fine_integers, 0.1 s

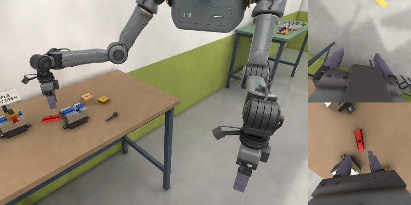R 443 -627 100, 1 0 -100, -74 -68 0, 50. L 594 242 146, 0 0 -100, 100 -8 0, 94. Base. Camera 1064 158 644, -79 -32 -53, -37 93 -1
44263,-62703,9988,-28757,12647,-140,4995,59385,24223,14563,23113,21236,-5,9400,0,0,0

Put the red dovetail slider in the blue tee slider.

43991,-63134,6588,-28728,12685,-40,4995,59353,24339,14556,23124,21247,-2,9400,-3,-7,0
